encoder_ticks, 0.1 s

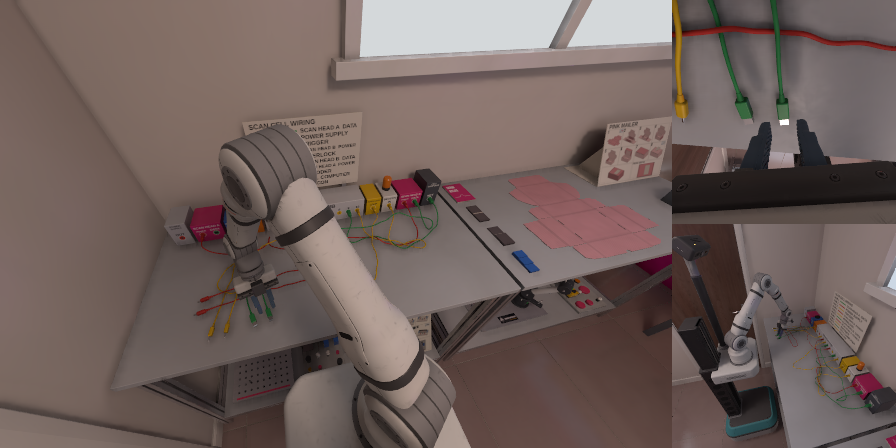R joints -35 37 113 9 49 -168, 384 260 48, -33 -9 -94, 27 -96 0, 28. Torso joints 572. Base. Camera 4 132 727, 70 -16 -70, -22 -97 0
1648,2466,3338,2147,2609,141,28,572,0,0,2048

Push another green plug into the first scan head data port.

1650,2491,3337,2155,2585,135,28,572,0,0,2048
